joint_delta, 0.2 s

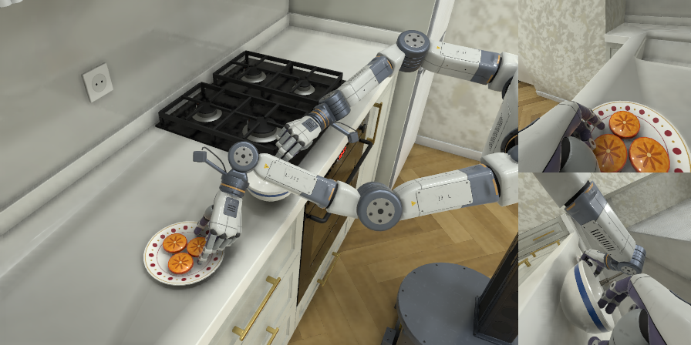R joints 98 -3 -110 66 -129 -1 -152, 635 272 58, 51 48 -72, -3 84 55, 39, tips 15 20 124, 24 73 125, 7 73 125, -10 40 66, -22 39 59. L joints 70 28 -21 41 -17 -94 119, 706 592 24, 47 32 -82, 58 -81 1, 49, tips 15 -3 125, 15 -90 126, 6 -43 75, -10 -40 66, -22 -39 60. Torso joints 602. Base. Camera 317 1096 758, 33 -69 -64, -91 -42 -1

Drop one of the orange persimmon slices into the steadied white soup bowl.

R485497509494492503492495t500502500i500497500m500497500r500499500l500500500 L497500501499500503503499t500500500i500500500m500500500r500500501l500500500 B500500500
